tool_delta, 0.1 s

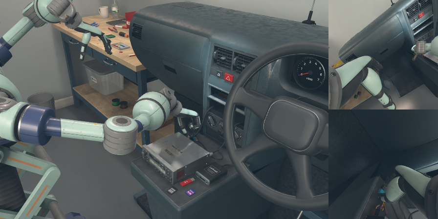R 97 697 1035, 22 94 -27, 80 -1 60, 5, tips 15 32 125, 15 61 126, 6 43 74, -10 40 66. L -275 372 1125, 0 100 0, -80 0 -60, 96, tips 15 12 123, 21 -106 124, 4 -106 125, -13 -107 122. Camera 713, -1 49 87, 100 2 0

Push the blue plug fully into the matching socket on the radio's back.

R500500502500501500495t500505500i501494500m500501500r500500500 L500500500
